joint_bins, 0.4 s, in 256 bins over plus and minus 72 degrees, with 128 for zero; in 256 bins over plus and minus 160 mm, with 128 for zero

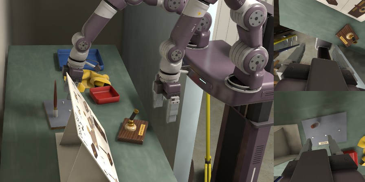R joints 3 55 10 78 1 25 0, 587 -212 964, 21 -1 -98, -6 -100 -1, 56. L joints -3 13 19 124 0 24 3, 352 173 1068, 0 0 -100, 0 -100 0, 94. Torso joints 831. Base. Camera 1005 1367 1847, -37 -81 -46, -92 37 8

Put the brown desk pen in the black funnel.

128 135 124 118 128 134 129 153 128 128 128 128 128 128 128 255 128 128 128 128
